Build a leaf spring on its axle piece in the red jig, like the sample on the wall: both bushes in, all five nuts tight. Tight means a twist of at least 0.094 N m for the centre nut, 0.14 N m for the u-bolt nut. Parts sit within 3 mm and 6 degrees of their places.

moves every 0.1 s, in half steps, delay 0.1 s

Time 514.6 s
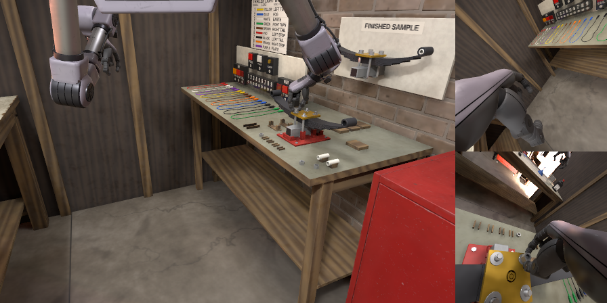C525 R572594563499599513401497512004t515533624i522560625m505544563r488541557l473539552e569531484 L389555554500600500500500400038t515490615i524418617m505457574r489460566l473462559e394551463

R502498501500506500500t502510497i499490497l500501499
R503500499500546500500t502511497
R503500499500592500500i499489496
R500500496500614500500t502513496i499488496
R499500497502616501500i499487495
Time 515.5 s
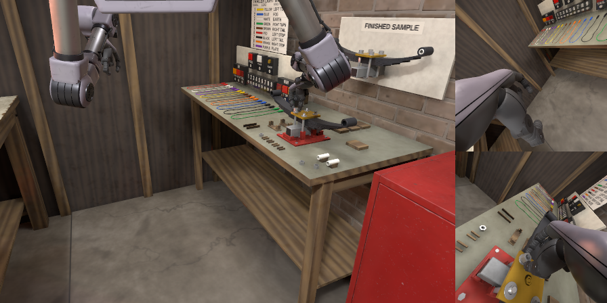C525 R574594563511599505478498598004t513534624i522560625m505545563r488543556l472540551e561542457 L389555554500600500500500400038t515490615i524418617m505457574r489460566l473462559e394551463

R500500500502628497500
R499500502500626496500
R497500501499628497500
R496500502499628497500
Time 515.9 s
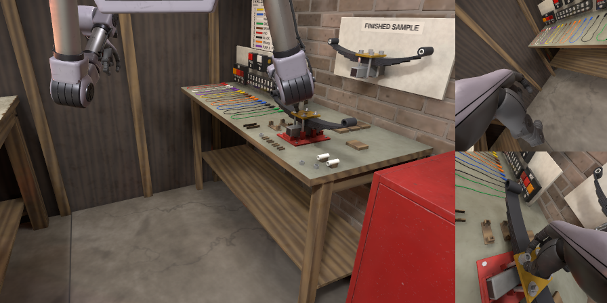C525 R574594562511599496553498585004t514533624i522560625m505545563r488543556l472540551e544549463 L389555554500600500500500400038t515490615i524418617m505457574r489460566l473462559e394551463

R496498502499628497500
R496498502498626496500
R496498502498598496500t503507498i500494498
R496498502497554498500t501500500i500500501
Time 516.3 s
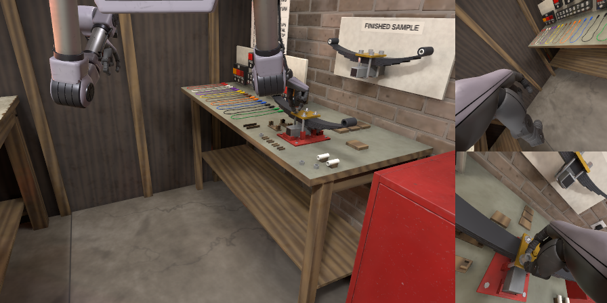C525 R573594561503599488600498501004t513533624i522559625m505545563r488543556l472540551e530545488 L389555554500600500500500400038t515490615i524418617m505457574r489460566l473462559e394551463

R497500501498492499500t500499500i500501500
R499500502500430500500t500499500
R499502497500390500500t500499500i500500499
R502502497500374500500t500499500i500501500
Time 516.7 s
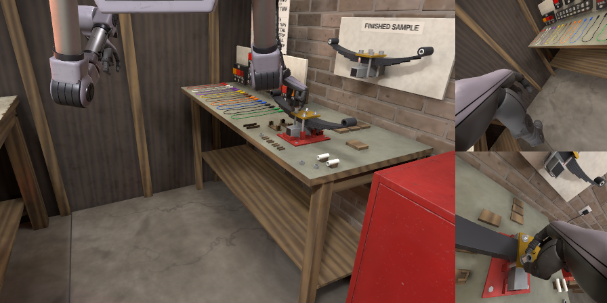C525 R573594562505599488598497520007t513532624i522561625m505545563r488543556l472540551e532548479 L389555555500600500500500400038t515490615i524418617m505457574r489460566l473462559e394551463

R501500498500372500500t500497500i500503500
R500498500500374500500
R500498500502374501500
R502500501502372501500t501498500m500499505r500498504l500499504
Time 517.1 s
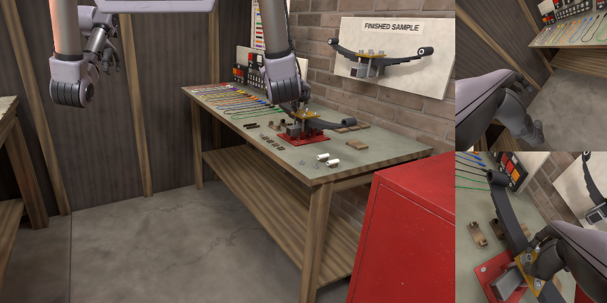C525 R573594562512599494555498583010t513529624i522563625m505545563r488543556l472540551e542549464 L389555554500600500500500400038t515490615i524418617m505457574r489460566l473462559e394551463

R502498501503376502500t502499500i500501500m500499506r500497506l501498505
R502498501502382504500m500500507r500498508l501498506
R502498501501384503500m500500506l500499505
R501498503501386503500m500500505r500500504
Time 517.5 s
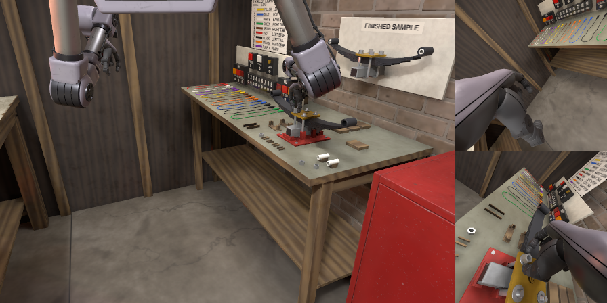C525 R573594563512599507461498592012t514528624i522565625m505544569r489540563l473538556e568538459 L389555554500600500500500400038t515490615i524418617m505457574r489460566l473462559e394551463

R501498503500384504500t500501500m500499504r500500503l500500503
R502498501498380503500t501504501i500497501m500500502r500500502
R499498502498386503500l500500501
R496496502500426504500t500504500i499496500
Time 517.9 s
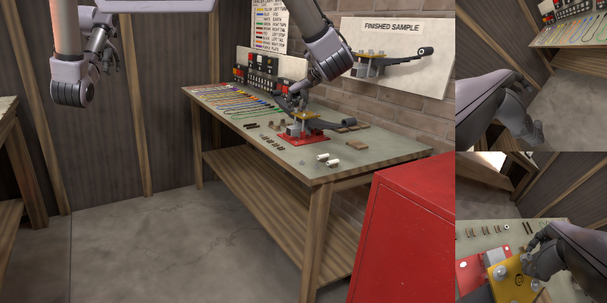C525 R573595563503599513406498534009t515530625i522564626m505543574r489540566l473538560e571532479 L389555554500600500500500400038t515490615i524418617m505457574r489460566l473462559e394551463

R496496500498466503500t500502499i500498499
R499500497497492501500t500508498i499492498m500500499r500500499l500500499
R500498500498512499500t501512496i499488496m500500497r500500497l500500497
R503500499498556499500t501513496i499487496
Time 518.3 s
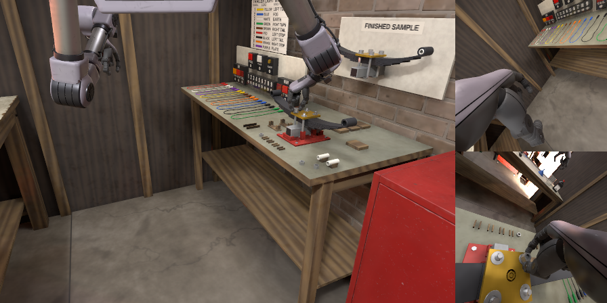C525 R573594563499599513401497511006t515532624i522562625m505544574r489540566l473538560e569531485 L389555554500600500500500400038t515490615i524418617m505457574r489460566l473462559e394551463

R502500497500598500500m500500497r500500497
R500500496502616501500t503512496i499487495m500500497r500500497l500500498
R498500496502618501500t505513496i499486495m500500497l500500498
R498500499502616501500m500500497r500500497l500500498
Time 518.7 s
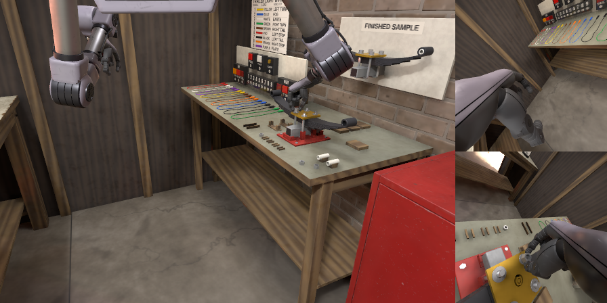C525 R573594563506599511422498563003t513534624i522560625m505544570r489540562l473538557e573534467 L389555554500600500500500400038t515490615i524418617m505457574r489460566l473462559e394551463

R498500499503614499500m500500497r500500497l500500498
R497500498503618499500m500500497l500501498
R496500500501624498500m500500497r500501497l500501498
R496500500501628498500
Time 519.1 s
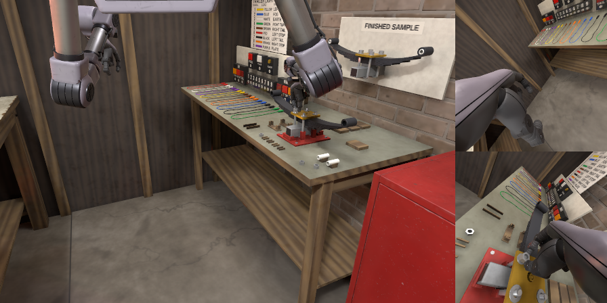C525 R574594562512599502505498600000t513536623i521557625m505544566r489540559l473538554e554546458 L389555554500600500500500400038t515490615i524418617m505457574r489460566l473462559e394551463

R494498501500626496500i499490496m500501498l500501498
R494498501499626497500t505511497i499492497m500501498r500501499
R494498506499628497500t506510497
R493498507499626497500i499493497r500502499l500501499
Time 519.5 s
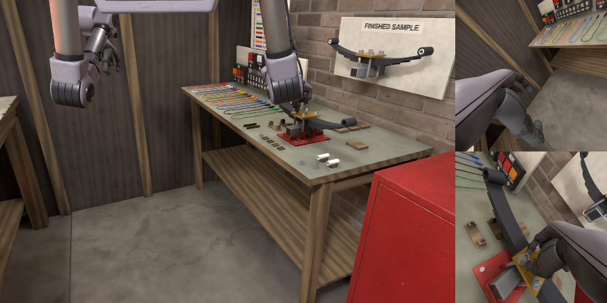C525 R574594561508599491581498559000t512535623i521556624m505545563r488542556l472539551e535549472 L389555554500600500500500400038t515490615i524418617m505457574r489460566l473462559e394551463

R492498509499626497500t506509498i499494498
R492498509499592497500t503504499i500497499r500501500
Rt500499500i500499500r500499501l500499501
R496498510500476500500i500499499
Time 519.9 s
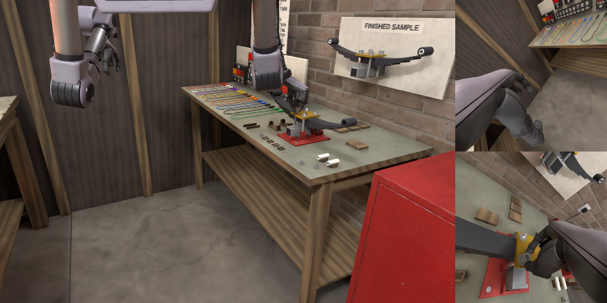C525 R573594561502599487599497489002t511535623i521559625m505545563r488543556l472540551e530545490 L389555554500600500500500400038t515490615i524418617m505457574r489460566l473462559e394551463

R497500508499418502500t501498500i500499499
R499500502500384500500t502500500i500498499
R500500500500376500500t502499500i500500499
R501500498500372500500t502497500i500503500
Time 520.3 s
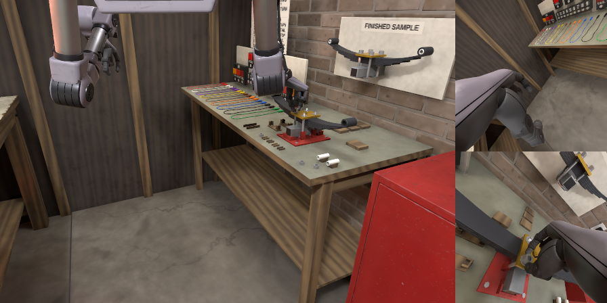C525 R573594562508599490589497545006t511532624i522560625m505545563r488542557l472539552e535550472 L389555555500600500500500400038t515490615i524418617m505457574r489460566l473462559e394551463

R503498499502372501500
R503498499502372501500t501498499i500502500
R502500501502372501500i500500499
R502500501501378503500t500499500i500501500m500499503r500499502l500500502
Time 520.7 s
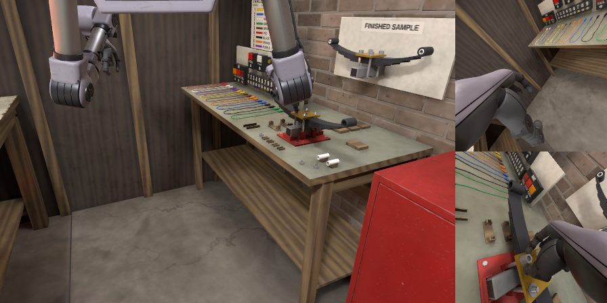C525 R574594562514599499519498598010t513529623i522563625m505545563r488542557l472539552e554546458 L389555554500600500500500400038t515490615i524418617m505457574r489460566l473462559e394551463

R502500501501382503500t501499501i500502501m500499507r500499505l500499504
R503498499501384503500t502499501m500498507r500499505l500499505
R500498500500386504500i500502501m500499507r500499506l500499505
R500498500500384504500t502502500i500499500m500500506r500499505l500499504
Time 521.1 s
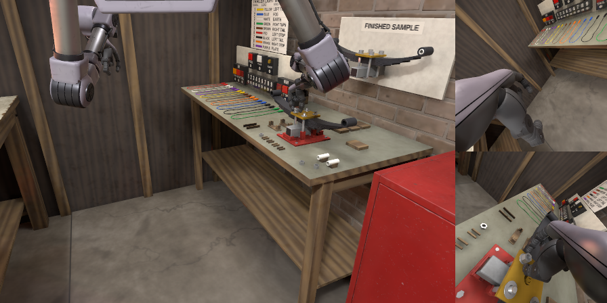C525 R574595563510599509440499580011t514528624i522564625m505543569r489541561l473538556e572535463 L389555554500600500500500400038t515490615i524418617m505457574r489460566l473462559e394551463

R500496504500380504500t501505500i500496500
R498496503500392504500r500500502
R496496502498436503500i500496500
R498498496496474502500t500499500i500499500
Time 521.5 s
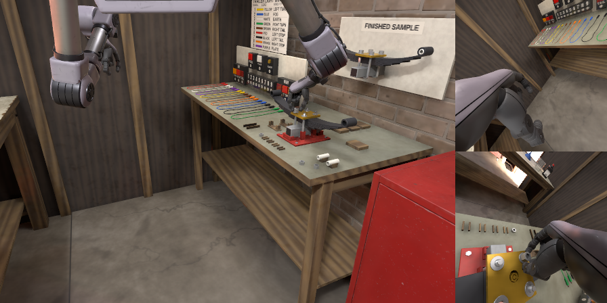C525 R573594564500599514401497516006t515531624i522562626m505543574r489540566l473537559e570531483 L389555555500600500500500400038t515490615i524418617m505457574r489460566l473462559e394551463

R500500496497496501500t500505499i499494498m500500498r500500499l500500499
Rt501507498i500493497m500500497r500500497l500500497
Rt501506498i500495498m500500497
Rt501506499i500495499m500500497r500500497
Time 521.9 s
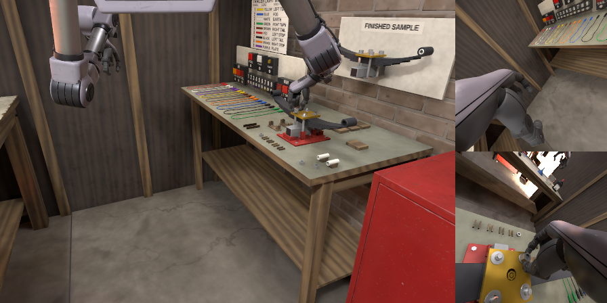C525 R573594563499599513401497512005t515532624i522560625m505543572r489540564l473537557e569531484 L389555554500600500500500400038t515490615i524418617m505457574r489460566l473462559e394551463

Ri500494499m500500497r500500497l500500498
Rm500500497l500500498
R500500500500518500500t501507498i499492497m500500497r500500497l500500498
R502500501500564500500t501508498i499491497m500500497r500501497l500501498
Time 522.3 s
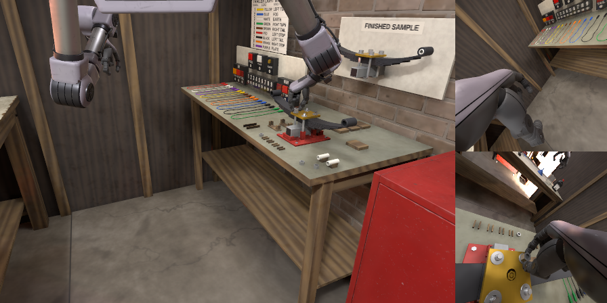C525 R573594563499599513401497513005t515532624i522560626m505544569r489540561l473537555e570531483 L389555555500600500500500400038t515490615i524418617m505457574r489460566l473462559e394551463

R502502497498604499500t501509497m500500497l500501498
R500502496500618500500t502510497i499490497m500500497r500501498
R499502497503618499500t503511497i499489496r500501498l500501498
R497500498504616500500t504512497i499487496m500501498
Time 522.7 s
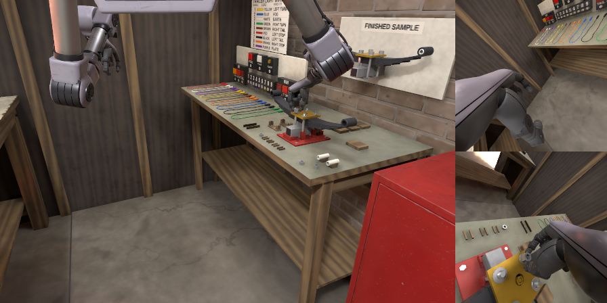C525 R574594563508599509433499574003t513533624i522559625m505544565r488541558l473538553e571536462 L389555554500600500500500400038t515490615i524418617m505457574r489460566l473462559e394551463

R497500498503614499500t504514496i499486495r500501499
R496500500503618499500i499487495m500501498r500501499l500501499
R497502501501620498500t504512496i499488495
R497502501501624498500t505511497i499490496
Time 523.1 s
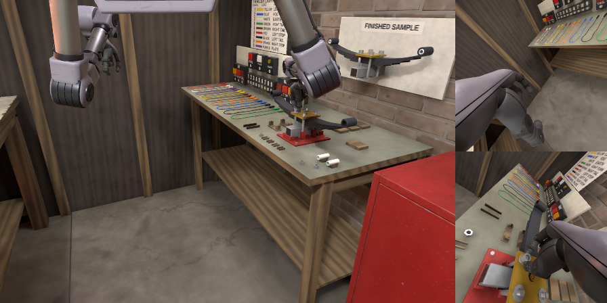C525 R574594562512599502497498600004t513533624i521559625m505545563r488542556l472539551e559544457 L389555554500600500500500400038t515490615i524418617m505457574r489460566l473462559e394551463

R499500502499626497500
R497500501499628497500t505514496i499489496
R496500502498628496500i499488496
R496500502498626496500t505515496
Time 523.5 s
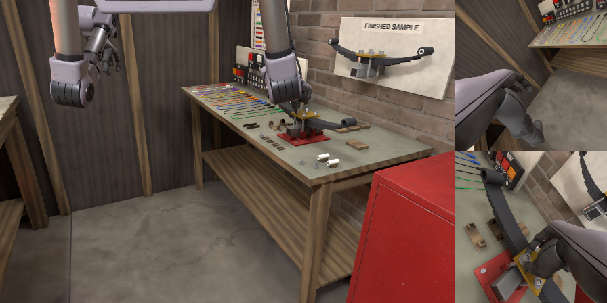C525 R574594561508599492582498557004t513533624i521558625m505545562r488543556l472540551e535549473 L389555554500600500500500400038t515490615i524418617m505457574r489460566l473462559e394551463

R496500502498624496500t505513496i499490496
R496500502499588497500t502505499i499496499
Rt500499500i500500499
R499500502498470499500i500501500
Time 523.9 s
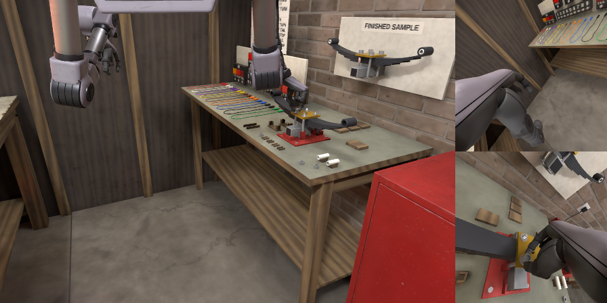C525 R573594561502599488600497492004t513533624i522559625m505545562r488543556l472540551e530545489 L389555555500600500500500400038t515490615i524418617m505457574r489460566l473462559e394551463

R499500502497412501500t501499500
R499502497498384499500t501499500i500501500
R501502498500374500500t500498500i500502500
R500500500502374501500t500496500i500503500
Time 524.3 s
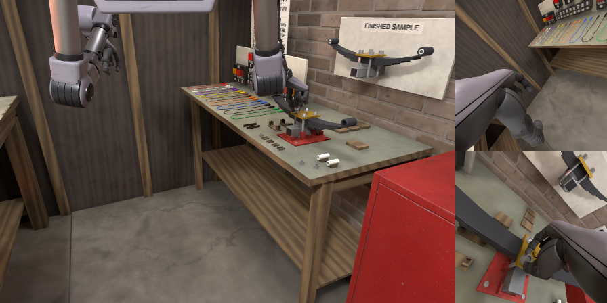C525 R573594562509599489588497547008t513530624i522562625m505545562r488543556l472540551e535550472 L389555554500600500500500400038t515490615i524418617m505457574r489460566l473462559e394551463

R502498501502372501500
R501498498502372501500m500500501r500500501l500500501
R501498498502374501500t501500500i500501500m500499506r500499505l500499504
R503498499502376504500i500501500m500500507
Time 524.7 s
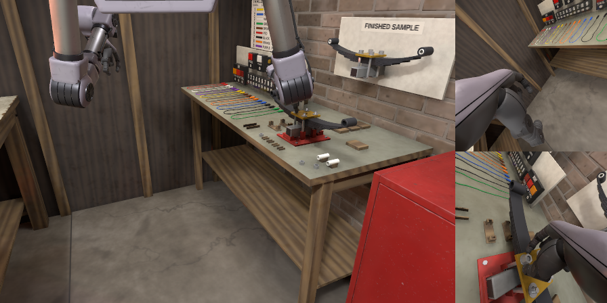C525 R573595562514599499518498598013t513527624i522564625m505545563r488543556l472540551e555545457 L389555554500600500500500400038t515490615i524418617m505457574r489460566l473462559e394551463

R502498501501380503500t501500500m500500506r500499505l500499505
R502498501501386503500t501500500i500501500m500500506r500499505l500499504
R499498502501386503500m500499505l500499504
R502496501500384504500t501504500i500497500r500499504l500499503
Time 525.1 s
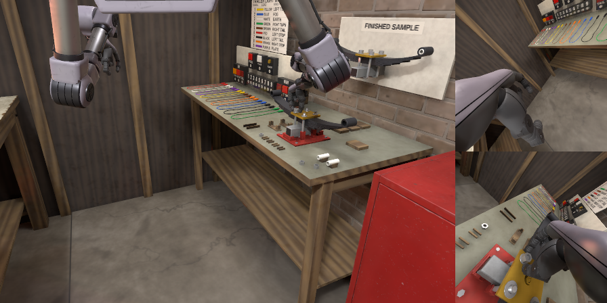C525 R573595562510599509438499579013t514527624i522565625m505544571r489541563l473538557e572535464 L389555554500600500500500400038t515490615i524418617m505457574r489460566l473462559e394551463

R501498503500378504500t500505500i499495500m500500502
R498498503500394504500t500505500
R494496501500442504500t500501500i500498500
R497498498497480501500t501503499i500496498m500500499r500500499l500500499
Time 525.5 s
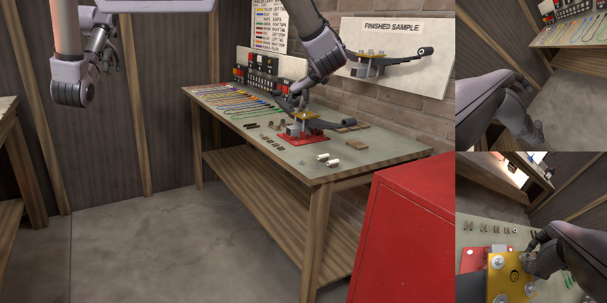C525 R573594563499599514401497515006t515532624i522562626m505544574r489540566l473537559e570531483 L389555555500600500500500400038t515490615i524418617m505457574r489460566l473462559e394551463

Rt501508497i499491496m500500497r500500497l500500498
R502500501498522499500t501513496i499487495l500500497
R502500501500570500500i499489496m500500497r500500497
R502500497500606500500m500500497r500500497l500500498
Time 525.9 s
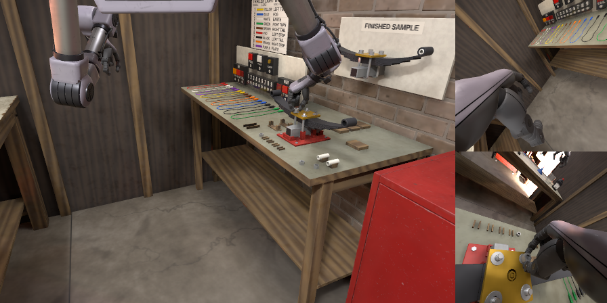C525 R573594563501599513403498523004t514533624i522560624m505544572r489540563l473538557e571532477 L389555555500600500500500400038t515490615i524418617m505457574r489460566l473462559e394551463

R499500497502618501500i499489496m500500497l500500498
R498498499502616501500t503511496m500500497r500500497l500500498
R497498501502614501500m500500497r500501497l500500498
R497500501503614499500
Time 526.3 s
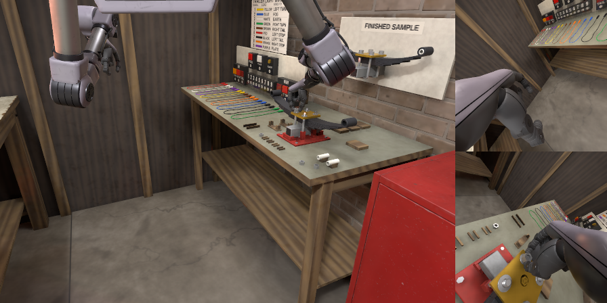C525 R574594562509599507451499587003t513534623i522560624m505544568r489540560l473538555e568538459 L389555554500600500500500400038t515490615i524418617m505457574r489460566l473462559e394551463

R497500501504616498500t504511497m500500497r500501497l500501498
R497500501502618497500
R498500503501622498500m500500497r500501498l500501498
R498500503499624497500
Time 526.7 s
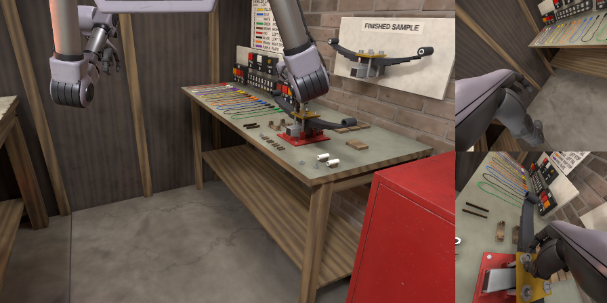C525 R574595562512599498531498595004t514533623i522560624m505544565r488542557l473538553e547548461 L389555554500600500500500400038t515490615i524418617m505457574r489460566l473462559e394551463

R496500502499628497500
R496500502499628497500m500501499l500501499
R497500501499626497500
R497500501498620496500t504510497i499492497
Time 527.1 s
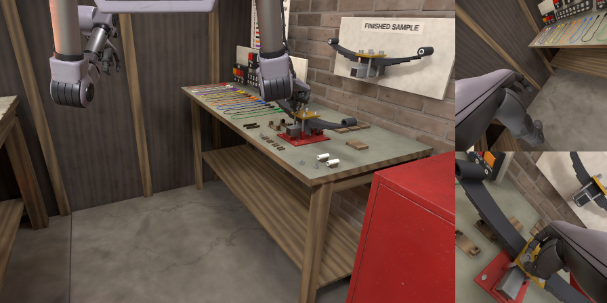C525 R573595562506599490594498535004t513533624i522559624m505544563r488542556l472539551e532548480 L389555554500600500500500400038t515490615i524418617m505457574r489460566l473462559e394551463

R496498502497584498500t502504499i500497499
R498498503497532498500t500499500i500501500m500499501l500499501
R500500500498464499500
R500502500500410500500t500499500
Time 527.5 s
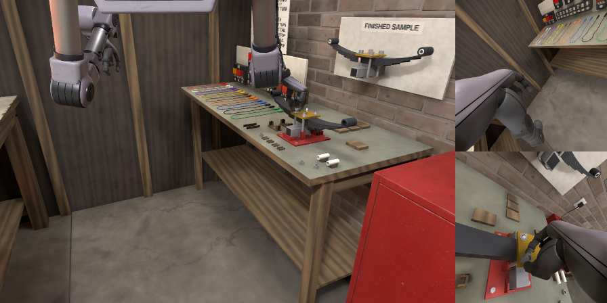C525 R573594562502599487600497492006t513532624i522561625m505544563r488542556l473539551e530546488 L389555554500600500500500400038t515490615i524418617m505457574r489460566l473462559e394551463

R500502496500382500500t500499500i500501500
R502500497500374500500t500498500i500502500
R502500501500374500500
R502500501502372501500
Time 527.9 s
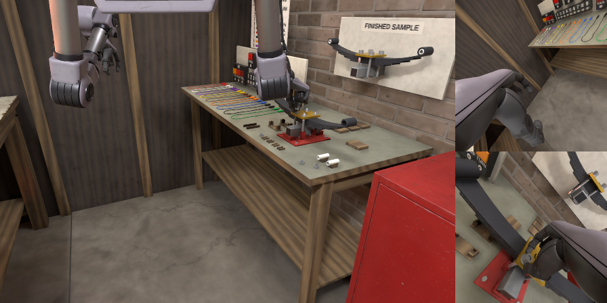C525 R573595562511599492574498568009t513530624i522562625m505544563r488542556l473539552e539550466 L389555554500600500500500400038t515490615i524418617m505457574r489460566l473462559e394551463

R499500502502374501500t501499500m500500502r500499502l500500501
R500498500502372501500t501499500m500500504r500499504l500499503
R500498500501376503500i500501501m500500506r500499505l500499505
R503496499501380503500m500500505r500499505
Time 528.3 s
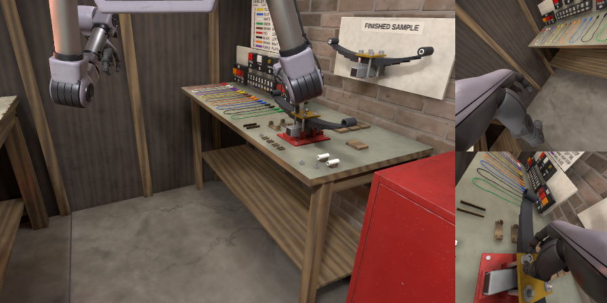C525 R573595563514599501505498600010t514529624i522563625m505544565r488542558l473538553e555545458 L389555554500600500500500400038t515490615i524418617m505457574r489460566l473462559e394551463

R502496501501384503500t501499500r500499503l500500502
R500494500500386504500i500501500m500500503r500499503l500500501
R500496500500384504500t501502501i500497500m500500504r500499504l500500503
R500496500500378504500t501504501i500495500m500500504
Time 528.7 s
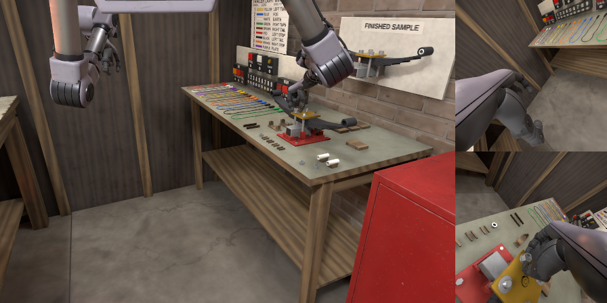C525 R573595563509599510430499571011t515528624i522564626m505544570r489540563l473538557e572535464 L389555554500600500500500400038t515490615i524418617m505457574r489460566l473462559e394551463

R497496501500398504500r500500502
R494496501500444504500t500501499i500498499
Rt501506498i500495498m500500499r500501499l500500499
R501500498t501512496i499490496m500500497r500500497l500500497
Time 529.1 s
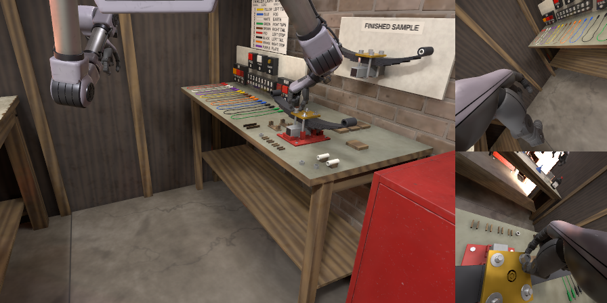C525 R572594563499599514401497512007t515530624i522561625m505544574r489540566l473538560e569531484 L389555555500600500500500400038t515490615i524418617m505457574r489460566l473462559e394551463

Rt501514496i499488496
Rt501512496m500500497r500500497
Rt502512497i499488496m500500497r500500497l500500498
Rm500500497r500500497l500500498
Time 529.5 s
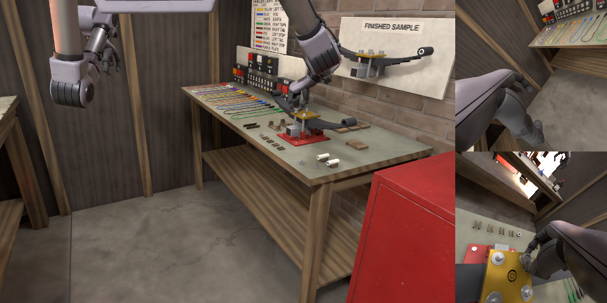C525 R573594563498599513401497512004t514533624i522560625m505544571r489540563l473538557e569531484 L389555554500600500500500400038t515490615i524418617m505457574r489460566l473462559e394551463

Ri499487495m500500497r500500497l500500498
R502500501500528500500t502512496m500500497r500501497l500500498
R502500501498576499500
R501500498498608499500m500500497r500501498l500501498
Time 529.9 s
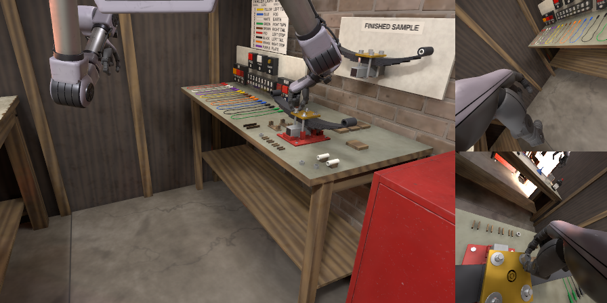C525 R573594563500599513403497525004t514533624i522559625m505544567r488541559l473538554e572532477 L389555555500600500500500400038t515490615i524418617m505457574r489460566l473462559e394551463

R501500498501618498500
R500500500503616499500t503512496m500500497r500501498l500501498
R498500499504614500500
R498500499503618499500
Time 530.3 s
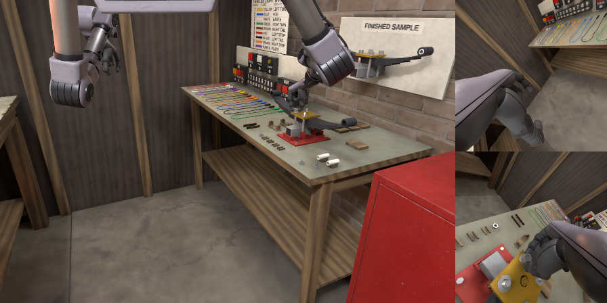C525 R574594563510599507452498588004t514533624i522559625m505544564r488542557l473539552e567539459 L389555554500600500500500400038t515490615i524418617m505457574r489460566l473462559e394551463

R498500499501620498500i499488496m500501499r500501499l500501499
R497498501502626497500
R499498502502626497500
R499500502499628497500
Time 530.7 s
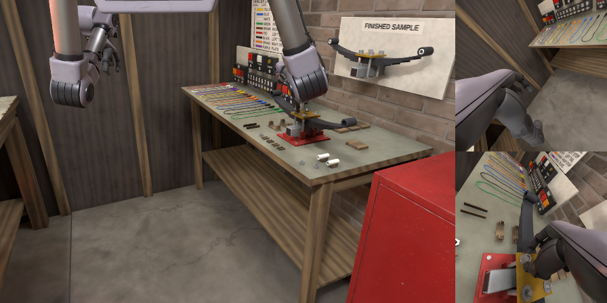C525 R574594562512599499524498597004t514533624i521559625m505544563r488543556l472540551e551547458 L389555554500600500500500400038t515490615i524418617m505457574r489460566l473462559e394551463

R499500502498628496500
R497500501498630496500
R496500502498626496500t504513496l500501500
R496500502498616499500t503509498i499492497
